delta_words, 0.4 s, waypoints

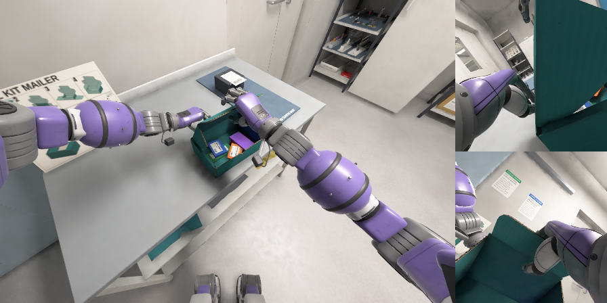R 4 337 397, -52 56 65, -35 -83 44, 35, tips 15 22 124, 22 72 126, 4 72 125, -12 72 121. L -82 484 460, 42 88 23, -66 47 -58, 3, tips 15 -37 124, 21 -56 125, 4 -56 125, -12 -57 121. Base. Head 0 54. Camera 1373, 0 81 58, 100 0 0

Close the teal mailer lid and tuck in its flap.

R right 7 up 12 near 9 open 1t500500500i500500500m500501500r500500500 L right 0 open 1t500500500i500500500m500500501 B500500500 E501500
